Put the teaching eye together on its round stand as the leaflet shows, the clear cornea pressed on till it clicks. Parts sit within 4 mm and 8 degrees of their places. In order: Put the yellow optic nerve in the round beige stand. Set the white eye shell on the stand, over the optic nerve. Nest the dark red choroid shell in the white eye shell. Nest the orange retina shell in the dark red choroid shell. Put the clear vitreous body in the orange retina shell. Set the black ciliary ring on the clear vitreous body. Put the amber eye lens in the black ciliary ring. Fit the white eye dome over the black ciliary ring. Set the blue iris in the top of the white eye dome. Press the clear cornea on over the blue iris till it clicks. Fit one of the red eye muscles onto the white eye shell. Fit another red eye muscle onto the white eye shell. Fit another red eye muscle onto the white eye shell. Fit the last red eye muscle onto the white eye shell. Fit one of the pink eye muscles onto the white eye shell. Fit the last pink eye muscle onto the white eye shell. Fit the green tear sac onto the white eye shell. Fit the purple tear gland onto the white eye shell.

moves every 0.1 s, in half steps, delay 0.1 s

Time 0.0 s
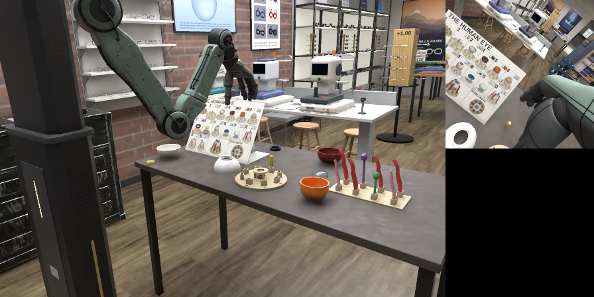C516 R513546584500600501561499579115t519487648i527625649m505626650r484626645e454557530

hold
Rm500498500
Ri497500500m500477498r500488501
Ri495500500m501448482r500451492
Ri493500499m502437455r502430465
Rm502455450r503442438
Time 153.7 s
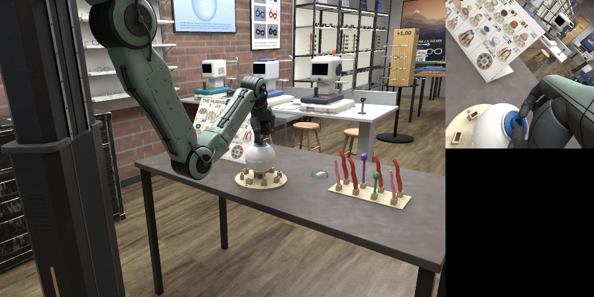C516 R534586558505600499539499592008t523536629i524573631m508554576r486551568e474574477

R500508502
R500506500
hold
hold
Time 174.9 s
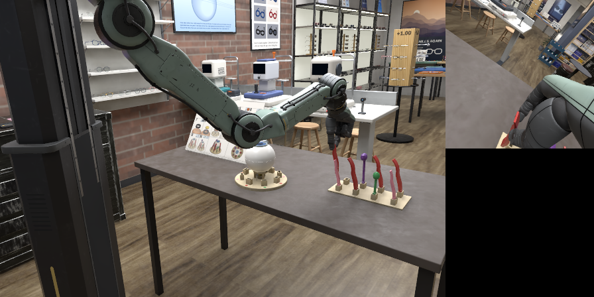C516 R595586543496600506568498573007t520538648i521574650m508554576r486551567e506557477

R396494510501500506500
R396494510501500506500
R395494508501500506500
R395494508501500506500
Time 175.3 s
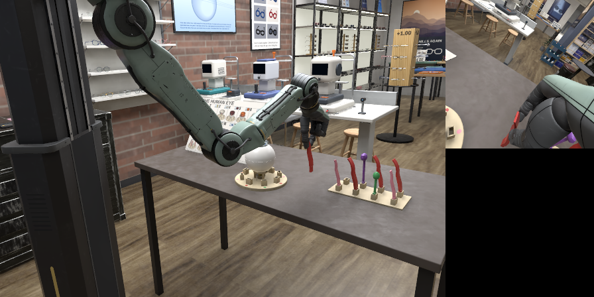C516 R574584545494599508569498573007t520538648i521574650m508554576r486551567e495566475

R398494512503500505500
R414500512
R436506509
R466504506
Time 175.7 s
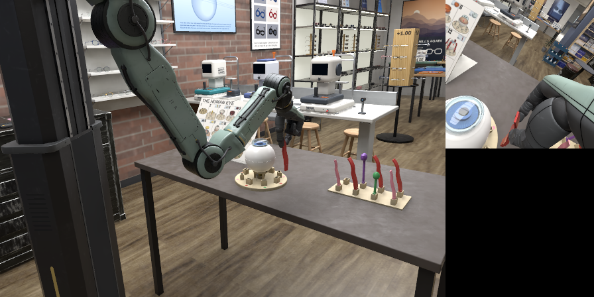C516 R551583547492599510569498572007t520538648i521574650m508554576r486551567e480574472

R490500502501500504500
hold
hold
R495508497
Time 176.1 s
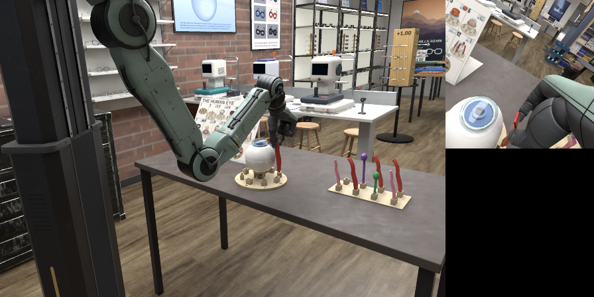C516 R548584548490599511569499572007t520538648i521574650m508554576r486551567e479574472

R491516496
R489520496498500500500
R491516496
R495510497
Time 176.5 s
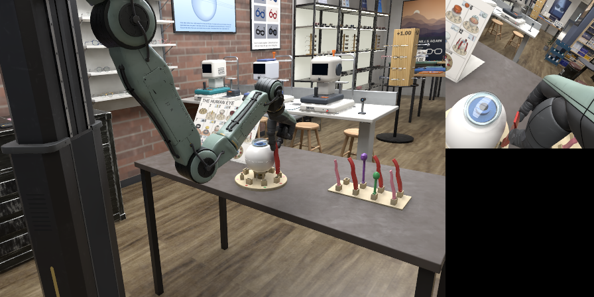C516 R546587547490599510569500572007t520538648i521574650m508554576r486551567e477575471

hold
hold
hold
R500504500
R500510500
